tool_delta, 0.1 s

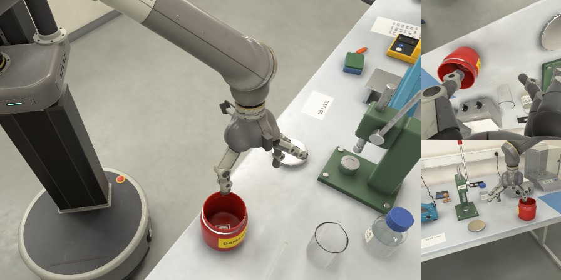R 95 623 439, 10 99 -14, 86 -1 50, 121, tips 0 -72 176, 30 125 157, 0 73 179, -30 125 157. Camera 768, 0 75 66, 100 0 0

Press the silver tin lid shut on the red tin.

R519545510498499492510t500494499i500500500m500503500r500501499
